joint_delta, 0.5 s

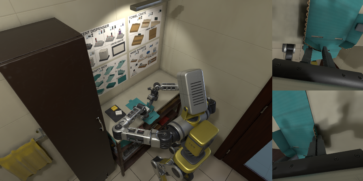R joints 72 28 -78 82 -92 76 -136, 491 -57 848, -4 35 -94, 11 -93 -35, 2. L joints 81 42 -96 113 -96 60 -103, 397 65 851, 4 -37 -93, 11 -92 37, 27. Torso joints 373. Base. Camera -257 662 2032, 58 -43 -69, -60 -80 0

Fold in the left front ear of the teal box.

R497498497498495497502498 L498468519398546510419499 B500500500
